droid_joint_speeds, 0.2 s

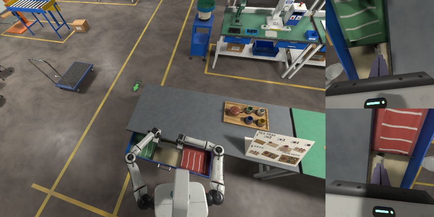R joints 92 21 -97 86 -88 81 -5, 492 -54 824, 2 5 -100, -95 32 0, 3. L joints 93 25 -101 70 -81 81 -66, 563 149 823, -1 -5 -100, 94 -33 0, 3. Torso joints 283. Base. Camera 70 21 2284, 52 4 -85, -5 -100 -8

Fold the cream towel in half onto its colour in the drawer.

[-0.06, 0.02, -0.04, 0.16, -0.08, -0.07, 0.14, 0.99, -0.04, 0.13, -0.03, 0.23, -0.06, -0.09, 0.11, 0.99, 0.000, 0.000, 0.000, 0.00]
